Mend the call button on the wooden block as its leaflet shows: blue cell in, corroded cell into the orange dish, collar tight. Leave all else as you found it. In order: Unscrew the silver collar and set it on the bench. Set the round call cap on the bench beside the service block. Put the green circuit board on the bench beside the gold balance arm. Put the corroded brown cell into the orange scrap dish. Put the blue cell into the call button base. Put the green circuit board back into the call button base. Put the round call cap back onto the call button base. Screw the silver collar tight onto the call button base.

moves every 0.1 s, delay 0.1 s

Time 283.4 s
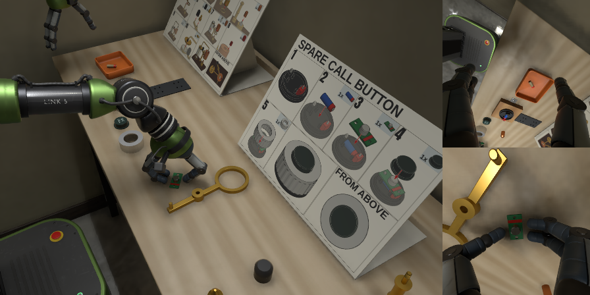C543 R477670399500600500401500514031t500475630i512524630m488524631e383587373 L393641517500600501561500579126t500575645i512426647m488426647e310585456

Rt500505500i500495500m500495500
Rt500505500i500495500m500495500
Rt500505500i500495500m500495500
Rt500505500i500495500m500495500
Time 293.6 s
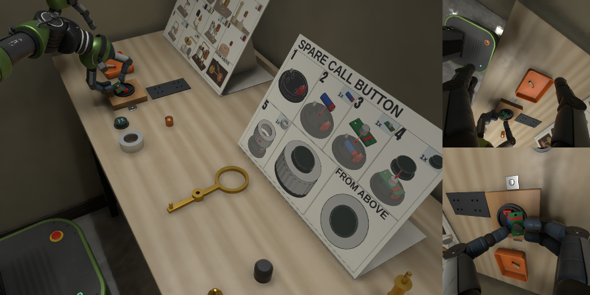C543 R430659479526595515417530453021t500480629i512519631m488519631e386586381 L393641517500600501561500579126t500575645i512426647m488426647e310585456

R501503500t500502500i500498500m500498500
R500503500499500500500i500499500
R500502500t500502501i500498501m500498501
R500502500t500501500i500499500m500499500
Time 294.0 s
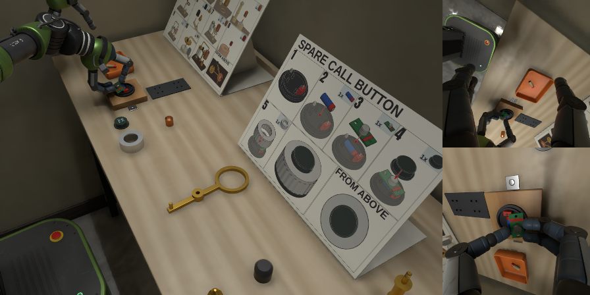C543 R431660479526595515417530453017t500483629i512517630m488516630e386586382 L393641517500600501561500579126t500575645i512426647m488426647e310585456

R500502499t500501500i500498500m500498500
Rt500502499m500498499
R500501499t500501500i500499500m500499500
hold
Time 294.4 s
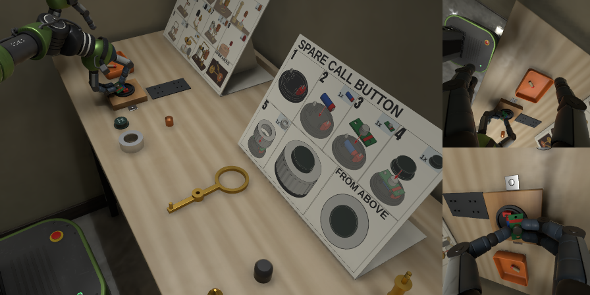C543 R431661479526595514417530453014t500484629i512515630m488515630e386586383 L393641517500600501561500579126t500575645i512426647m488426647e310585456

R500500500
hold
hold
Ri500499500
